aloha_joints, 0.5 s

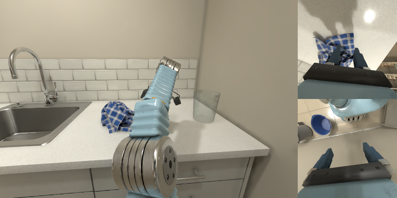R joints -18 -2 22 84 -15 110 37, 313 -138 941, 0 0 -100, 0 100 0, 94. L joints 36 -18 -21 66 -45 109 78, 3 591 971, -39 18 -90, -42 -91 0, 40. Torso joints 253. Camera -21 94 1203, 9 95 -29, 100 -9 0
[0.634, -0.315, -0.373, 1.148, -0.790, 1.906, 1.359, 0.43, -0.319, -0.030, 0.388, 1.467, -0.269, 1.923, 0.640, 1.00, 0.253]

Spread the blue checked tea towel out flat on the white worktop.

[0.547, -0.290, -0.653, 1.046, -0.450, 1.938, 1.262, 0.43, -0.319, -0.031, 0.388, 1.468, -0.269, 1.923, 0.640, 1.00, 0.253]
